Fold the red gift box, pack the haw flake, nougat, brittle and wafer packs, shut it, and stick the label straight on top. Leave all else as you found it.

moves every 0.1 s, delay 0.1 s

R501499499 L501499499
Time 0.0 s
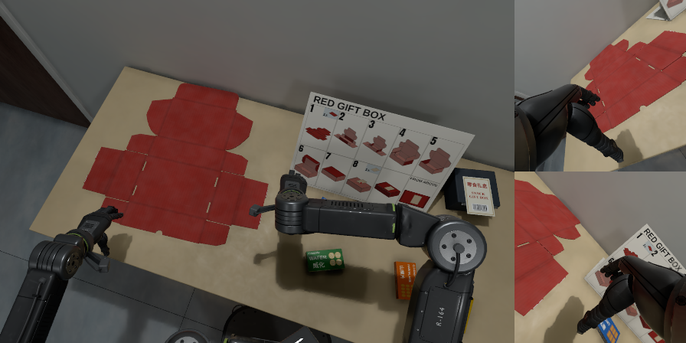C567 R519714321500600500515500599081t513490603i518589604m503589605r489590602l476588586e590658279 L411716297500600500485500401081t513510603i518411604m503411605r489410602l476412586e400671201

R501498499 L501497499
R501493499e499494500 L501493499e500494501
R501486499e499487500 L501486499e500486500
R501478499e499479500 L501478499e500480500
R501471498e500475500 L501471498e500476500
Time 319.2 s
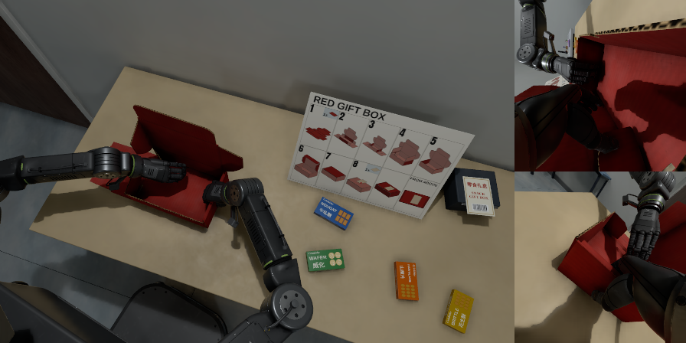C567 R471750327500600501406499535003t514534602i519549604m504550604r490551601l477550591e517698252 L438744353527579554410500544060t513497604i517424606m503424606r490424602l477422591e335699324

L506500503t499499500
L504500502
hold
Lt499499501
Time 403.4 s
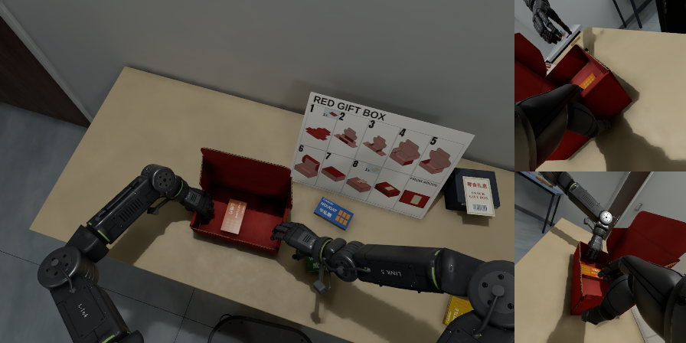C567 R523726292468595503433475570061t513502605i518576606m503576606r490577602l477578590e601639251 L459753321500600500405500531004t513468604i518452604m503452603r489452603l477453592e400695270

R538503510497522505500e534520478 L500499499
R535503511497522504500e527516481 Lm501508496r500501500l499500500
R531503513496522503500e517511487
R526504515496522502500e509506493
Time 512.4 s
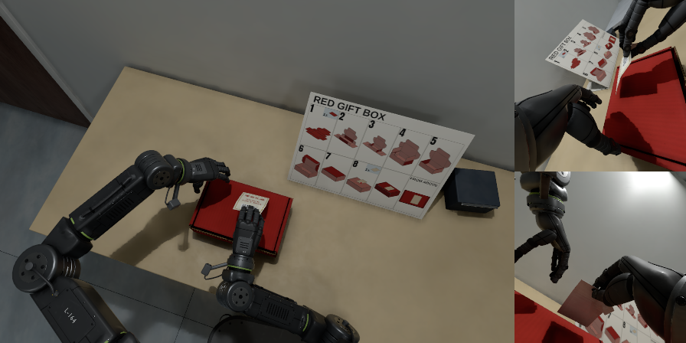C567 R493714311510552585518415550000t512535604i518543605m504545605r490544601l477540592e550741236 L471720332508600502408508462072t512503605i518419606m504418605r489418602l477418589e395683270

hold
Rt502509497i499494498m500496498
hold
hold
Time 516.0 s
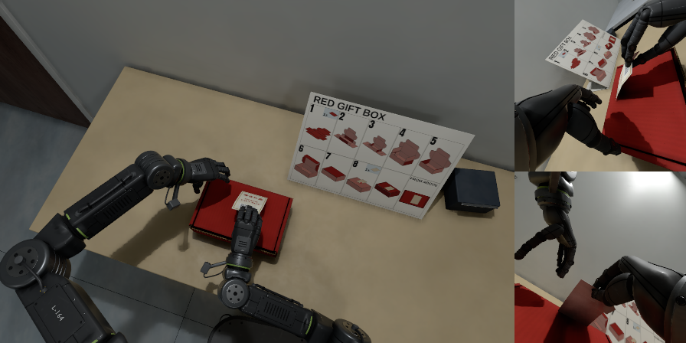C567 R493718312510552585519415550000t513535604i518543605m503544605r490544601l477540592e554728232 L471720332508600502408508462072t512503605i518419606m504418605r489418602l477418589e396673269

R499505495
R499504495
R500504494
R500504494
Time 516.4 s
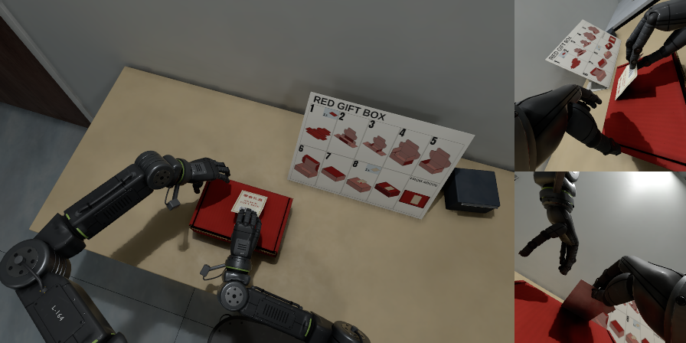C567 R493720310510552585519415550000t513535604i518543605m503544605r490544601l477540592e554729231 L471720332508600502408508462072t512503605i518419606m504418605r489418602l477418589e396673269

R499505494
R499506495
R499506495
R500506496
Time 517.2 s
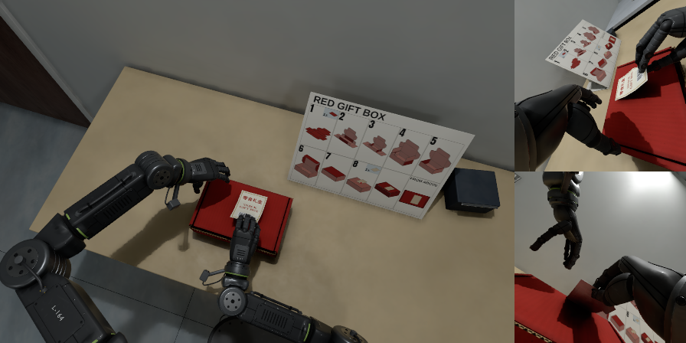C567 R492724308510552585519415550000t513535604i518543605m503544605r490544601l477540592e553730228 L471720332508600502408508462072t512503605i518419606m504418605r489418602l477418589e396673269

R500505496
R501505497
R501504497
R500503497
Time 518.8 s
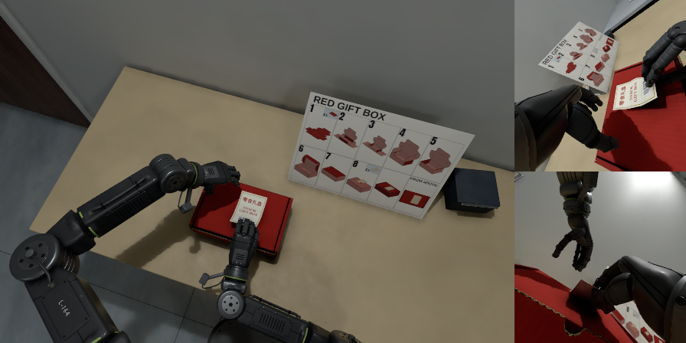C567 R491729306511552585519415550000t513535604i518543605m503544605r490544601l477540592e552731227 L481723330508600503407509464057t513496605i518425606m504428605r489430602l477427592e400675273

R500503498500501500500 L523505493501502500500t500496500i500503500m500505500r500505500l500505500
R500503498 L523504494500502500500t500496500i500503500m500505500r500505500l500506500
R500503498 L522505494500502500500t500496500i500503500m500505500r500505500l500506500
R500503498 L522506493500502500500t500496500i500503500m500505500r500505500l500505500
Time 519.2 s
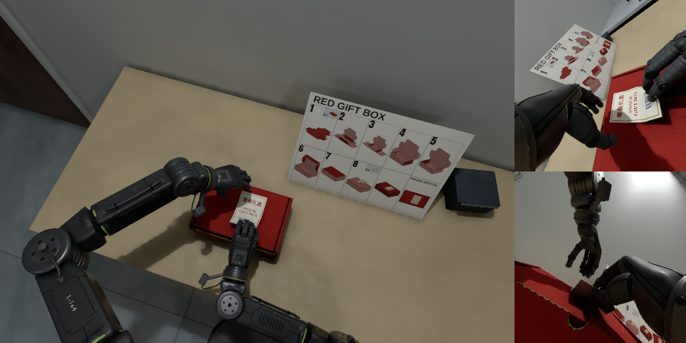C567 R491730306512552585520415549000t513535604i518543605m503544605r490544601l477540592e552731226 L488725328508600503406509467047t513491605i518429606m504434605r489436602l477435592e404677276

R501503498 L522507493501502500500t500496500i500504500m500505500r500505500l500505500
R500503498500501500500 L521508494501502500500t500496500m500505500r500505500l500505500
R500503498t502509497 L519508495t500496500i500504500m500505500r500504500l500505500
R500502498 L517507495500501500500t500495500i500505500m500505500r500504500l500505500
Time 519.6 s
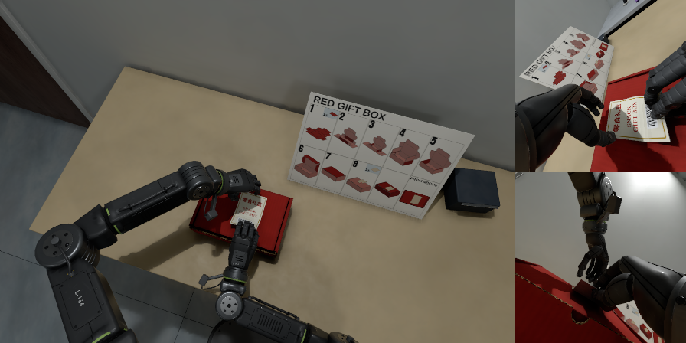C567 R491731306512552584520415549000t513535604i518543605m503545605r490544601l477540592e551731226 L495728326508600503405509469038t513486605i518433606m504440605r489442602l477441592e408679279

R501502498 L513505496500501500500t500495500i500506500m500505500r500504500l500505500
L510504497t500495500i500506500m500505500r500504500l500505500
L506502498t500495500i500507500m500505500r500504500l500505500
Lt500494500i500507500m500505500r500504500l500505500
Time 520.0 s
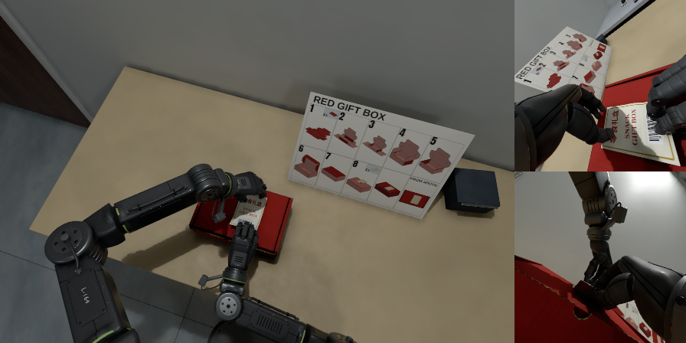C567 R491732305513552584520415549000t513535604i518543605m503544605r490544601l477540592e551731226 L499729326508600503405509470025t513481605i518440606m504446605r489447602l477447592e410680280

Lt500494500i500507500m500505500r500504500l500505500
Lt500494500i500507500m500505500r500504500l500505500
Lt500494500i500507500m500505500r500504500l500505500
Lt500494500i500507500m500505500r500505500l500505500
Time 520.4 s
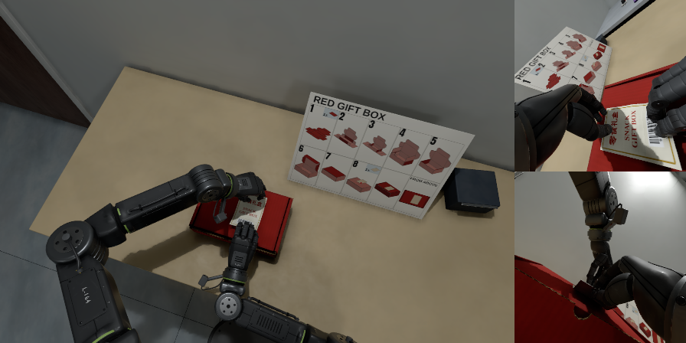C567 R491732305513552584520415549000t513535604i518543605m503544605r490544601l477540592e551731226 L499729325508600503405509470011t513474605i518449606m504452606r489451602l476453592e410680280

Lt500494500i500507500m500506500r500505500
Lt500494500i500507500r500505500
Rt501510497i499495498r500498499 L502499499t500494499i500506499
Li500504499e501496502
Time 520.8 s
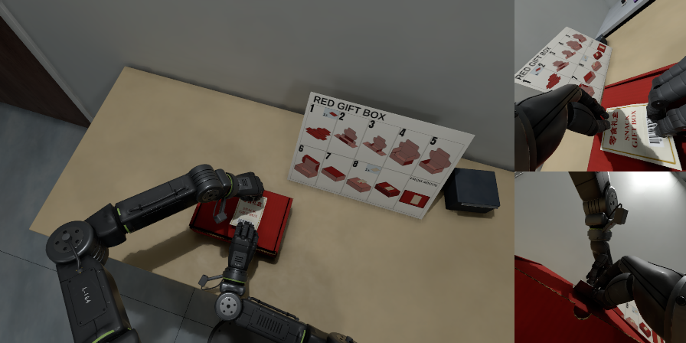C567 R491732305513552584520415549000t513535604i518543605m503544605r490544601l477540592e551731226 L499729325508600503405509470000t513467605i518456606m504458606r489457602l476456592e410680280

Lt501490496i499507497m500503498
Lt502479491i498511495m500506497
Lt504469482i498517491m500509495
Lt506468481i499518491
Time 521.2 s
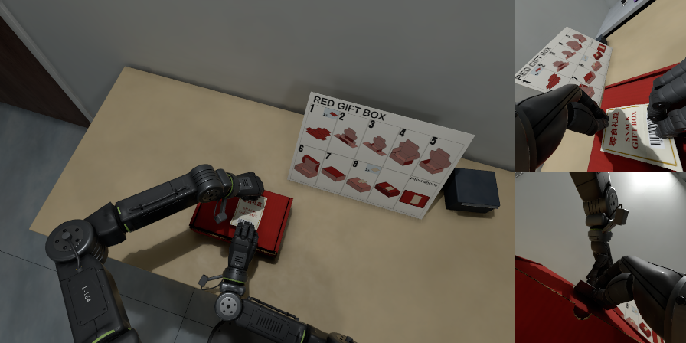C567 R491732305513552584520415549000t513535604i518543605m503545605r490544601l477541592e551731226 L499729326508600503405509469000t510464604i515460605m503460604r489458602l476456592e410679280

hold
L501501498
Rt500510496l501499499 L501505498t506479488i499513493m502507496
L500509498t505481490i499511494m502506497
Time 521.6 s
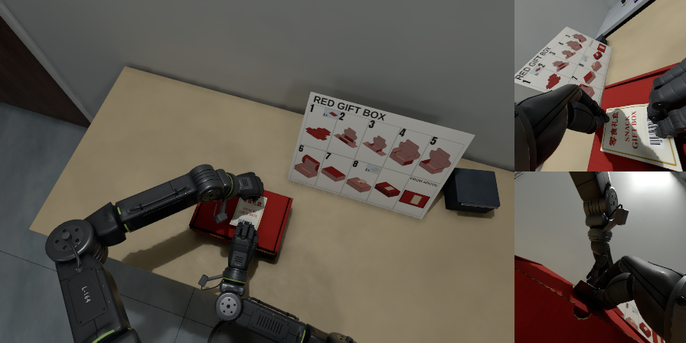C567 R491732305513552584520415549000t513535604i518543605m503545605r490544601l477540592e551731226 L499730325508600503405509469000t510458602i517461604m502459605r489458602l476456592e411680280

L500511498t506480489i499512494
L500511498t507474484i499516491m503508495
L501511498t507475484i499516492
L501510499i499516491m501510494
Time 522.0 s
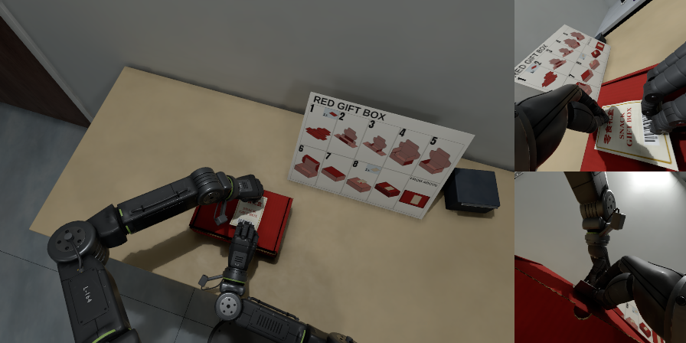C567 R491732305513552584520415549000t513535604i518543605m503545605r490544601l477540591e551731226 L499734325508600503405509469000t511458602i517461604m506457606r489458602l476456592e411681280

L501508499m498511494
Rr500498499l500501500
L499505499
Lt506475484i498515492
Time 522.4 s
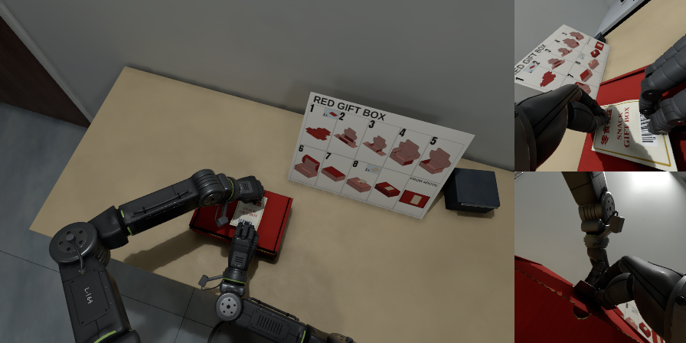C567 R491732305513552584520415549000t513535604i518543605m503545605r490544601l478540591e551731226 L500734325509600503405509470000t511458602i517462604m503459604r489458602l476456592e411682280

Lm501509496
L499503499
hold
hold
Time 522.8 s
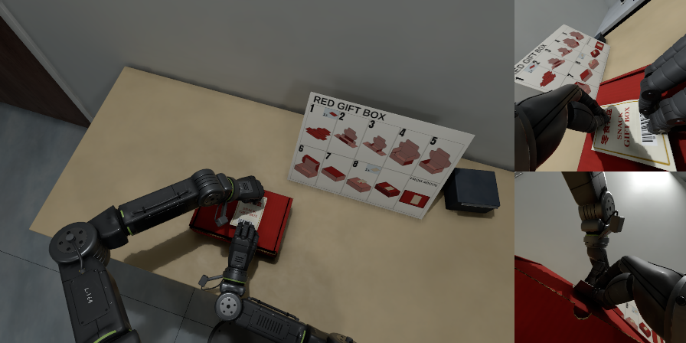C567 R491732305513552584520415549000t513535604i518543605m503545605r489544601l477541591e551731226 L499734325509600503405509470000t511457601i518462604m503458604r489458602l476456592e411682280

hold
hold
hold
L500504499
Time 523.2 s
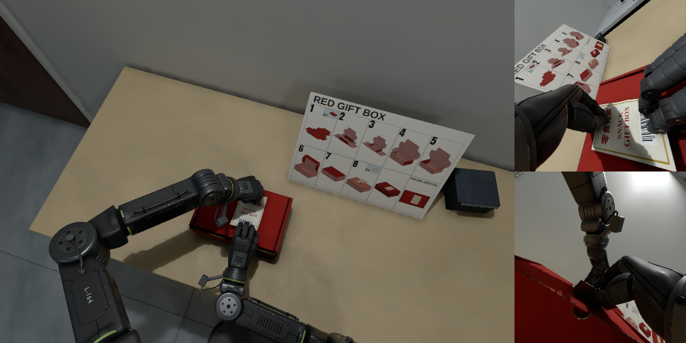C567 R491732305513552584520415549000t512535604i518543605m503545605r489544601l477541591e551731226 L499734325509600503405509470000t511457601i518462604m503458604r489458602l476456592e411682280

Rr501497499l500501500
L500503499
hold
Rt501508497i500495498m500498499
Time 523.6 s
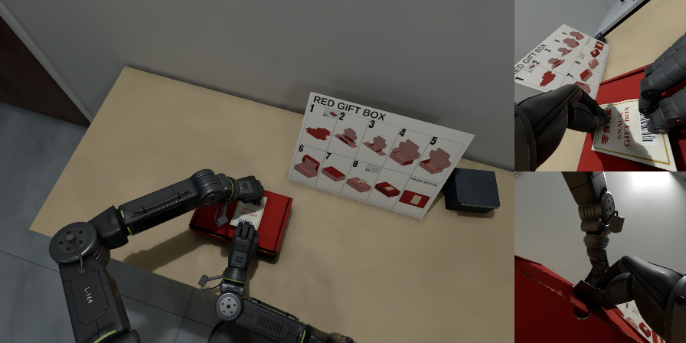C567 R491732305513552584520415549000t512535604i518543605m503545605r490544601l477542591e551731226 L499735325508600503405509470000t511457601i518462604m503458604r489458602l476456592e411682280

Rt501509497l500501500
Rt501510496
Rt500507498i499497499r500499499
hold
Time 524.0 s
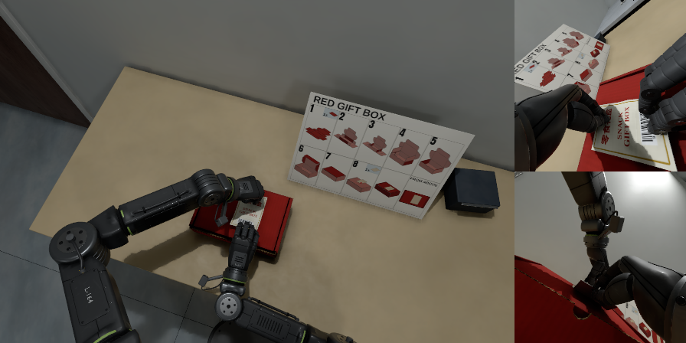C567 R491732305513552584520415549000t513535604i518543605m503545605r490544601l477543591e551731226 L499735325508600503405509470000t511457601i518462604m503458604r489458602l476456592e411682280

Rl500501500
Rt500505498i500497499m500499499
Rt500502500i500499500m500499500r500499500
R501499499t500499500i500501500m500501500r500501500
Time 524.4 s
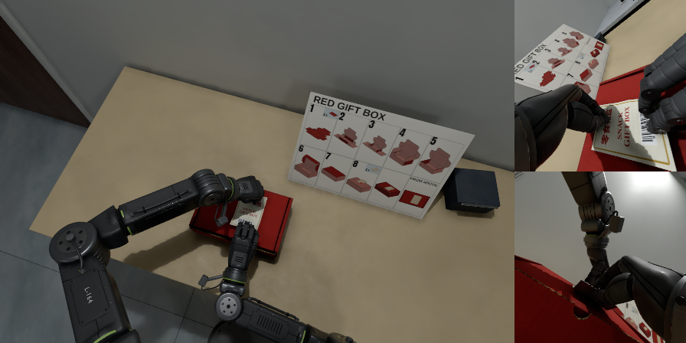C567 R491732305513552584520415549000t512535605i518544605m503545605r490544601l477543591e551731226 L499735325508600503405509470000t511457601i518462604m503458604r489458602l476456592e411682280

R500498499t500499500l500501500
Rt500498500i500502500m500502500r500502500l500502500
R500498499t500497500i500503500m500503500r500503500l500503500
R500498498t500494500i500506500m500506500r500506500l500507500
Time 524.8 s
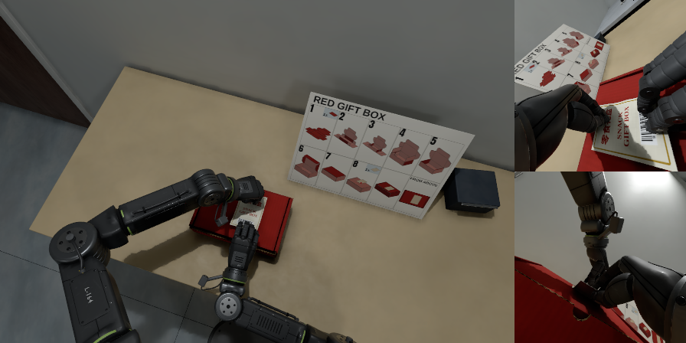C567 R491731305513552584520415549001t512532605i518546605m503547605r490546601l477545591e551731226 L499735325508600503405509470000t511457601i518462604m503458604r489458602l476456592e411682280

R499498495t501491499i500507500m500506500r500507501
R498498492t501492499l500507501
R496497486t501494499l499505501 L499503499
R496496482t501496499e497505487
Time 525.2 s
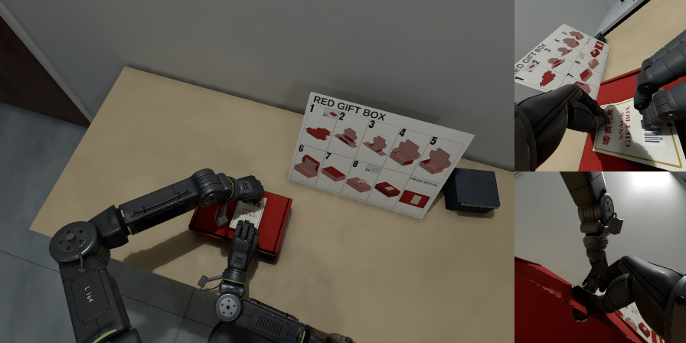C567 R491731304513552584520415549016t512524604i518552605m503553605r490553602l477553592e551731225 L499735325508600503405509470000t511457601i518462604m503459604r489458602l476456592e411682280

R500495481498499500500t501498500i500501500l500502500e499506483
R505495482496499500500r500501500e503507479
R511495486494498499500t501500500e506507477
R515496491494498499500t501501500e507507475
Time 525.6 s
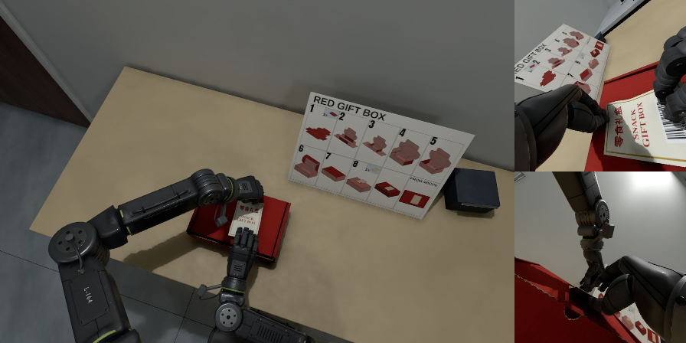C567 R492730298512555583519417553018t514522604i518553605m503553605r490553602l477555592e551734218 L499734325508600503405509470000t511457601i518462604m503459604r489458602l476456592e411682280

R518495493493498498500t499502500e506507474
R519496494493498499500t499502500e505506473
R520496495493498498500t499502501e504505474
R520497496493498499500t500502500e507503480
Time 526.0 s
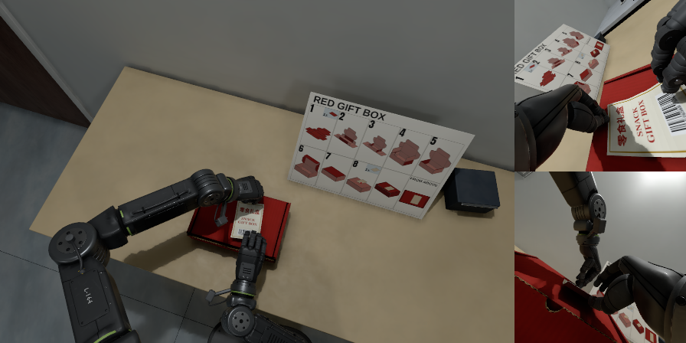C567 R497729296510562578516422560016t513524604i518553605m503553605r490554602l477555592e553736209 L499734325508600503405509470000t511457601i518462604m503459604r489458602l476456592e411682280

R520498498493498499500e510502488
R520499501494498499500t500501500
R520500503494498499500
R519501505495498499500
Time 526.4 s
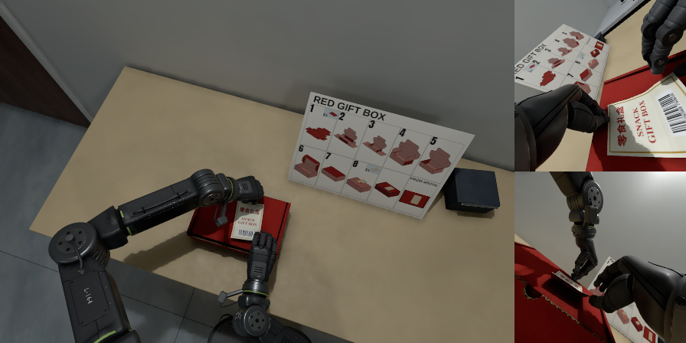C567 R504728296509568573513426567015t513525604i518553605m503553605r490554602l477555592e557736206 L499734325508600503405509470000t511457601i518462604m503459604r489458602l476456592e411682280

R519502505495498499500
R519502506495499499500
R517502505495499499500
R515501504496499499500
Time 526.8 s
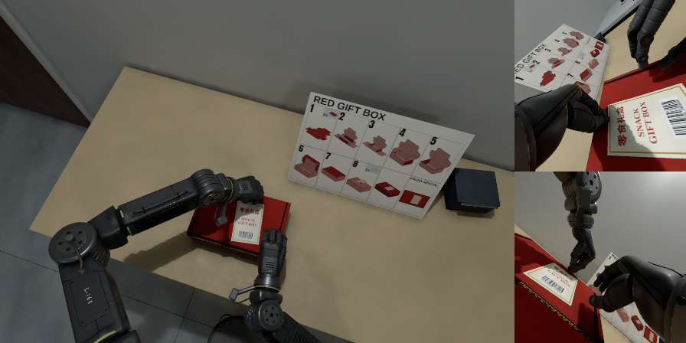C567 R510729298509572569511431571015t513526605i518553605m503553605r490554602l477555592e562736207 L499734325508600503405509470000t511457601i518462604m503459604r489458602l476456592e411682280

R511501503497499499500
R509501502
hold
R503500500499500500500
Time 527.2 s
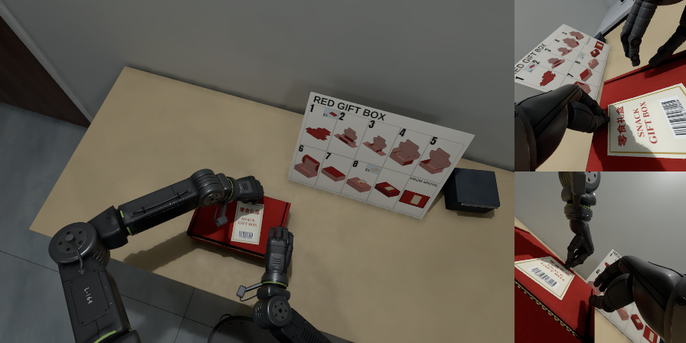C567 R513730299509574567510433573015t513526605i518553605m503553605r490554602l477555592e564736207 L499734325508600503405509470000t511457601i518462604m503459604r489458602l476456592e411682280

hold
R501500500
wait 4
R501503499
R501506499
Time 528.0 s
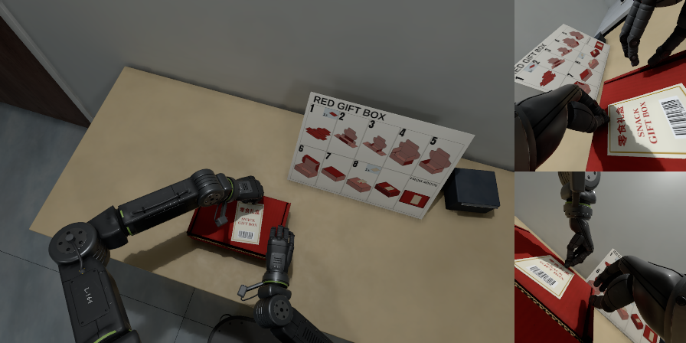C567 R513730299509574566510433574015t513526605i518553605m503553605r490554602l477555592e565736207 L499734325508600503405509470000t511457601i518462604m503459604r489458602l476456592e411682280

R502509499
R502510499
R502510499
R501509499
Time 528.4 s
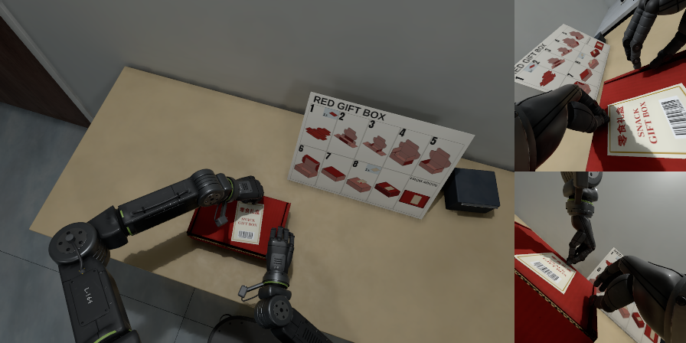C567 R514733299509574566510433574015t513526605i518553605m503553605r490554602l477555592e565736206 L499734325508600503405509470000t511457601i518462604m503459604r489458602l476456592e411682280

R501508500
Rt499496501
R501503501t499493502
Rt499491502
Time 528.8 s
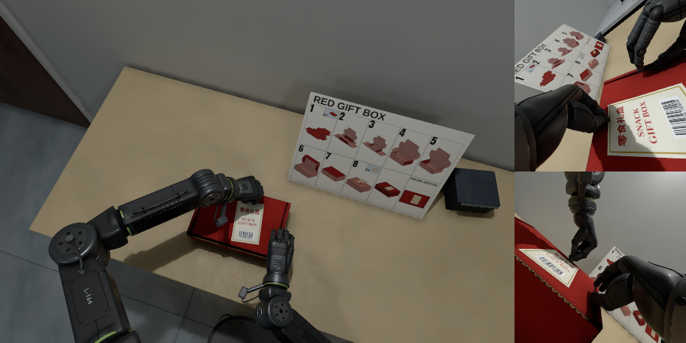C567 R514734298509574566510433574008t513532603i518553605m503553605r490554602l477555592e566736206 L499734325508600503405509470000t511457601i518462604m503459604r489458602l476456592e411682280

Rt499490502
R501502501t499488503
R501503501t499487503
Rt499486503
Rt499485503
Rt499484503
R501503501t499483503
Rt498482503
Rt498480503
Rt498480503
Rt498479503
Rt498478503
Rt498477502
Rt498476502
Rt498475502 L501499500
R501503500t498475502 L501497500
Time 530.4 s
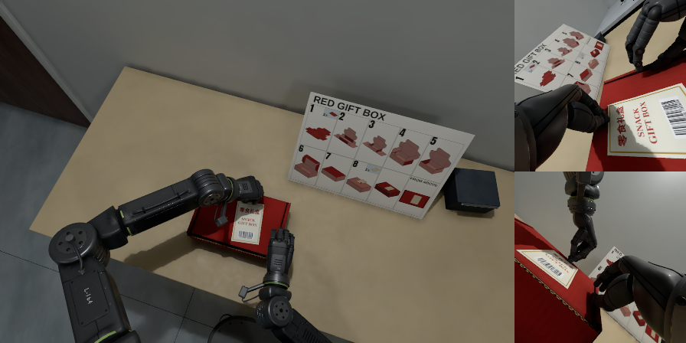C567 R514734299509574567510433573011t513529603i518553605m503553605r490554602l477555592e566736206 L499734325508600503405509470000t511457601i518462604m503459604r489458602l476456592e411682280

Rt498474502 L501494499
L500491499
R501503499t498474502 L500490498
Rt497474502
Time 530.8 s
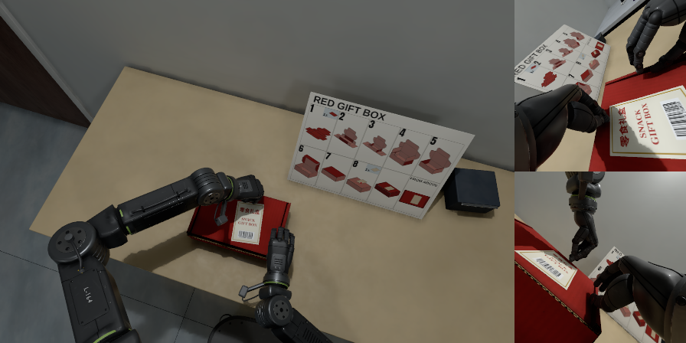C567 R514733299509574567510433573012t513528604i518553605m503553605r490554602l477555592e566736206 L499732325508600503405509470000t511457601i518462604m503458605r489458602l476456592e410681280

R501502499t497473502
hold
hold
hold
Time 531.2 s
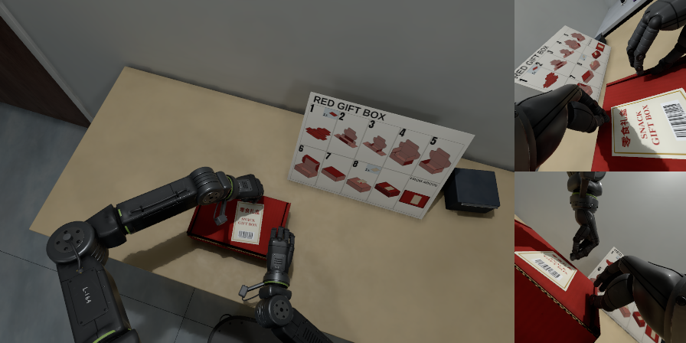C567 R514733299509574567510433573014t513526605i518553605m503553605r490554602l477555592e565736206 L499732325508600503405509470000t511457601i518462604m503458605r489458602l476456592e410681280

R501503498t497474500 L500498495501501499500t506477485
L498496491501501497500t504486491i499506496m501503497r500496501l500496501
R500502498t497475500 L496494485502502494500t502506500i500491501m500493500r501493500l500489501
L494493480502502492500t502521503i500485501m500488501r500485500l500486500
L494493476502503491500t501522504i500485502m500486502r500487500l500490500
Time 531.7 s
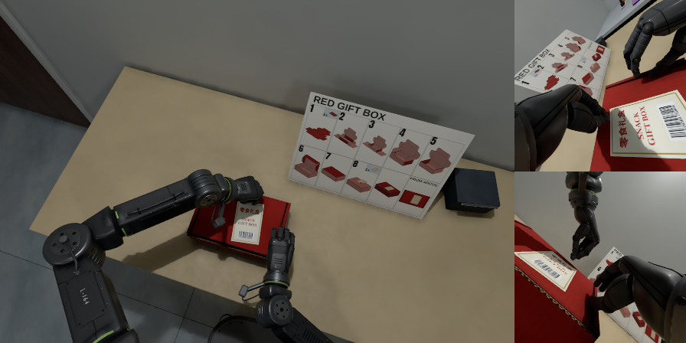C567 R514733299509574567510433573016t513524604i518553605m503553605r490554602l477555592e565736206 L498730322513599504405513471000t511458600i518458604m503455604r489453602l476450593e406681277

Rt497478501 L494493475502503490500t502520504i500487501m500489501r500492500l501494499
Rt497479501 L495495475502503491500i500493500m501494500r500496500l501496499
Rt498480501 L497497475502503491500
Rt498481502 L500499474501503492500r500499500l500498500
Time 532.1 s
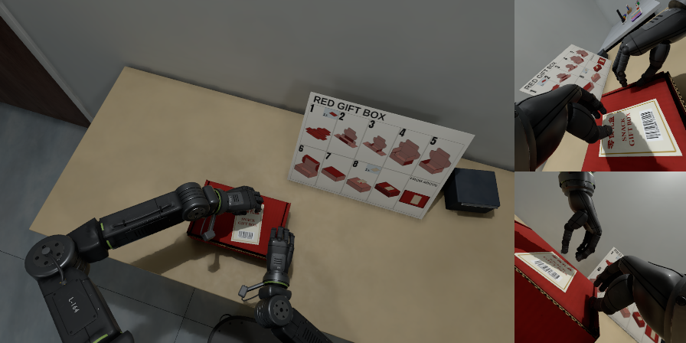C567 R514733299509574567510433573017t512523604i518553605m503553605r490554602l477555592e565736206 L497728314523597507406524475024t513479604i518443605m503442605r489442602l477441592e399681271

R501502499t498482502 L502501473501503493500
L502503472501503493500
R502503499t498483501 L502504473501502493500
L502505473501502493500
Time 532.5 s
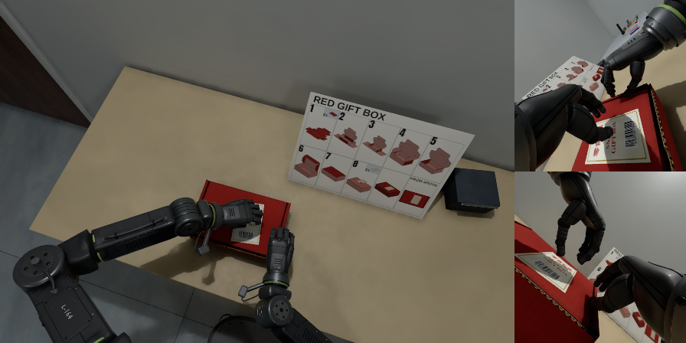C567 R514732299509574567510433573017t512523605i518553605m503553605r490554602l477555592e565736206 L497729305532594508408533478025t513480604i518442605m504442605r489441602l477440592e396681266

Rt499484501 L503504474501502494500
R501502499t498485501 L503505476501502495500
R501502499 L503506480501502495500
Rt498485501 L502507486
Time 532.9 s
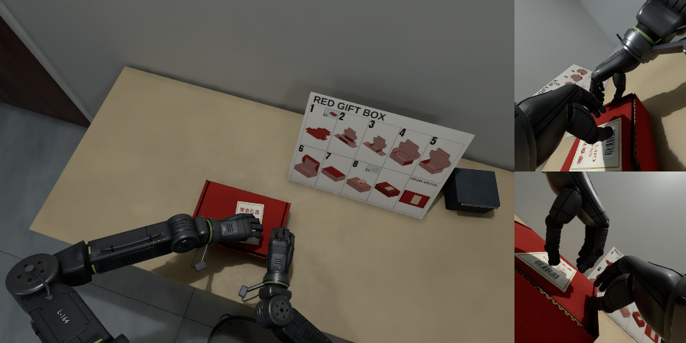C567 R514732299509574567510433574017t513524605i518553605m503553605r490554602l477555592e565736206 L498730297539592508410540481025t513480604i518442605m504442605r489441602l477440592e393682262

R501503499t498486501 L502507492
Rt498487501 L501505497
hold
Rt498488501
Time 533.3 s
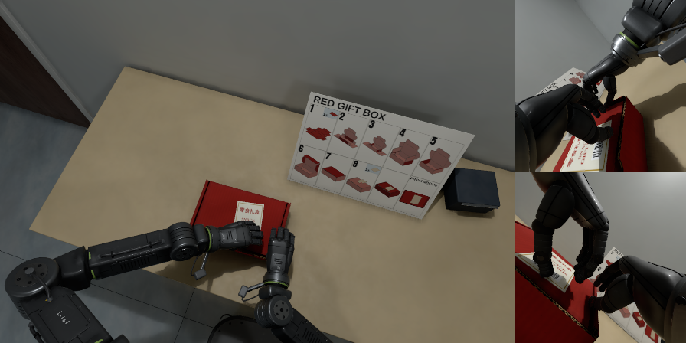C567 R514733299509574567510433574016t513524605i518553605m503553605r490554602l477555592e565736206 L498732294541591508411542482025t513480604i518442605m504442605r489441602l477440592e393683262

L501500499
hold
Rt499489501
L501500499
R501503499 L501501499
Rt499490502 L501502499
L501503499
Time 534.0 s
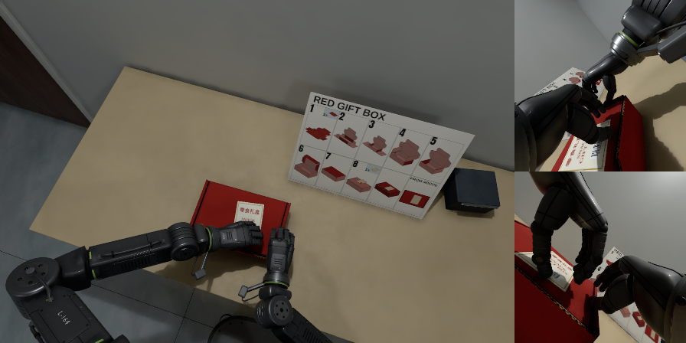C567 R514733299509574566510433574016t513525604i518553605m503553605r490554602l477555592e565736206 L498733294541591508411542482025t513480604i518442605m504442605r489441602l477440592e393683262

hold
Rt499490501 L501502499
hold
L501501499
L501500499
R501503500
hold
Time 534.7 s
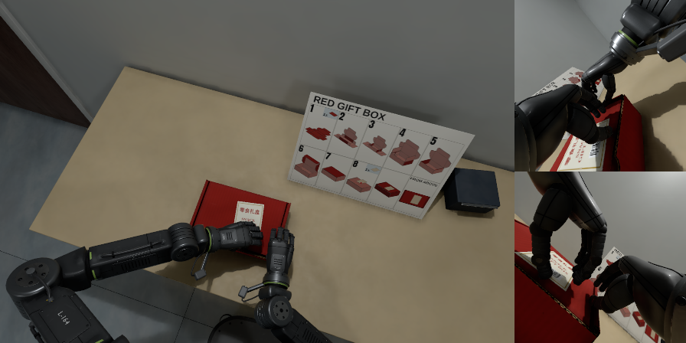C567 R514733298509574566510433574014t512526604i518553605m503553605r490554602l477555592e565736206 L498733294541591508411542482024t512479604i518442605m504442605r489441602l477440592e393683262

Rt499490502
Lt500502501
hold
L501500500
L501501501
L502501502
Rt500490502 L502500503
L502500503
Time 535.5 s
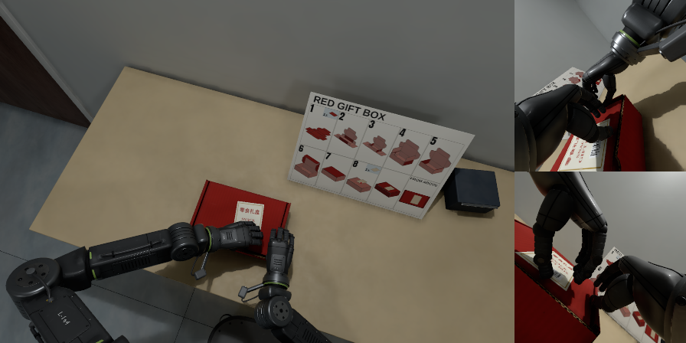C567 R514733298509574566510433574014t512526604i518553605m503553605r490554602l477555592e565736206 L498733295541591508411542482025t514479605i518442605m504442605r489441602l477440592e393683262

Rt500489502 L501500503t499502500
L501501503
Rt500489501 L500501503t498502500
L499500502
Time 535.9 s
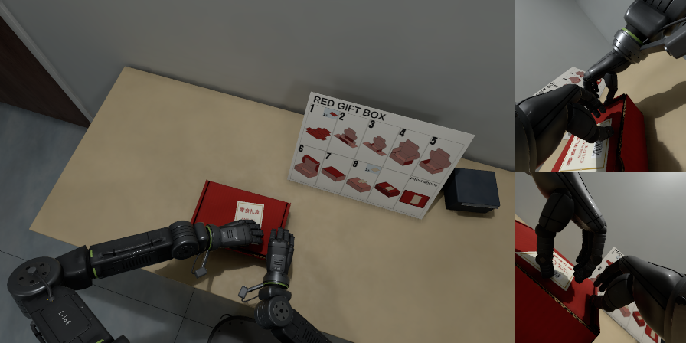C567 R514733298509574566510433574014t512526605i518553605m503553605r490554602l477555592e565736206 L498733296541591508411542482025t514479605i518442605m504442605r489441602l477440592e394684262

L499500502t497502500
L499500502
Rt500489502 L499501501
L499500501
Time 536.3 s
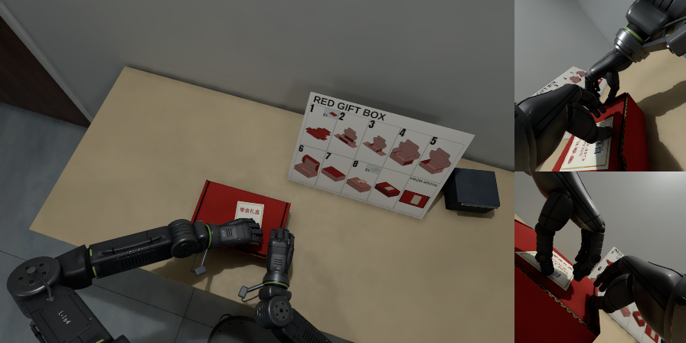C567 R514733298509574566510433574014t512526604i518553605m503553605r490554602l477555592e565736206 L498733297541591508411542481025t513479605i518442605m504442605r489441602l477440592e394683262

L499500501
L499500501
hold
hold
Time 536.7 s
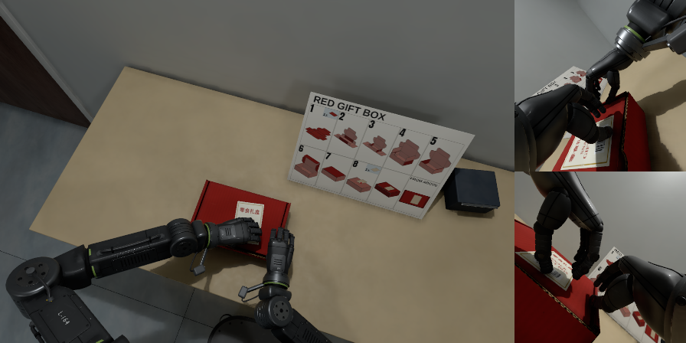C567 R514733298509574566510433574014t512526604i518553605m503553605r490554602l477555592e565736206 L497733297541591508411542481024t512479604i518442605m504442605r489441602l477440592e393683262

Lt499503500
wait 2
Rt501489502 L501501500
L501502500
L501503501
hold
L502503502
